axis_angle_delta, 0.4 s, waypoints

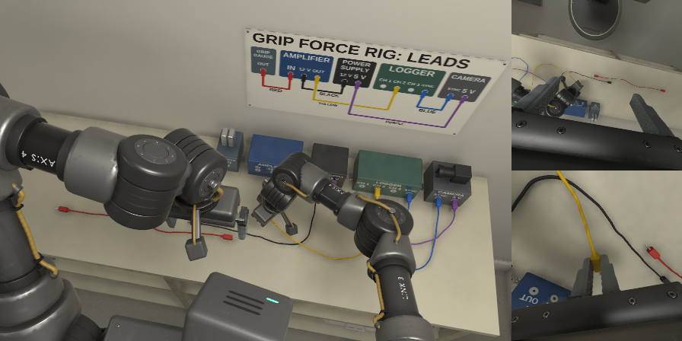R 536 17 71, 10 14 -99, -81 58 0, 13. L 304 89 547, 0 0 -100, 0 100 0, 110. Base. Camera 57 -42 1235, 47 9 -88, 18 -98 -1

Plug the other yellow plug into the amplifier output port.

right position: 5.9 -1.5 -0.1; rotation: -0.02 -0.01 -1.00 26.6; gripper: 0.8
left position: 0.0 0.0 0.0
base: 0.0 0.0 0.0
